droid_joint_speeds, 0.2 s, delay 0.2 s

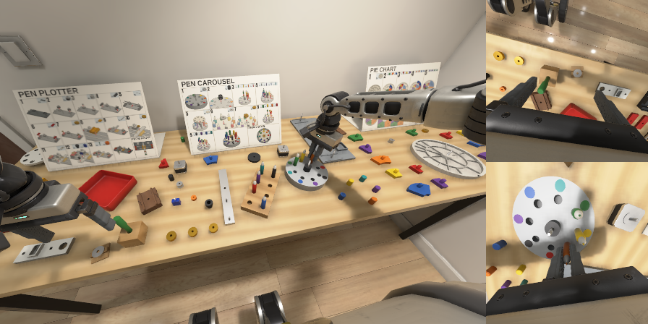R joints 95 52 -116 75 -81 69 -94, 507 -374 845, 0 0 -100, 91 41 0, 12. L joints 106 77 -111 128 -91 83 -129, 331 297 922, 0 0 -100, 0 100 0, 110. Torso joints 393. Base. Head -12 45. Camera 119 -17 1268, 69 -15 -71, -21 -98 0

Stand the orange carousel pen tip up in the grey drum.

[0.00, 0.00, 0.00, 0.00, 0.00, 0.00, 0.00, 0.80, 0.00, 0.00, 0.00, 0.00, 0.00, 0.00, 0.00, 0.00, 0.000, 0.000, 0.000, 0.00, 0.00, 0.00]
